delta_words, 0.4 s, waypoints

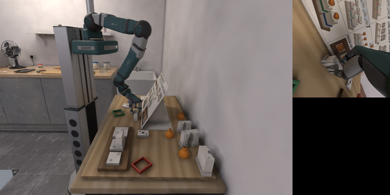R -60 466 922, 2 91 -41, 100 0 6, 9, tips 16 29 124, 15 62 125, 7 45 63. Base. Camera 528, 1 36 93, 100 -2 0

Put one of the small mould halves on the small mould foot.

R right 1 down 1 away 1 tipnear 8 ccw 8 tipright 1 close 9t499507499i501493498m500500500 B500500500
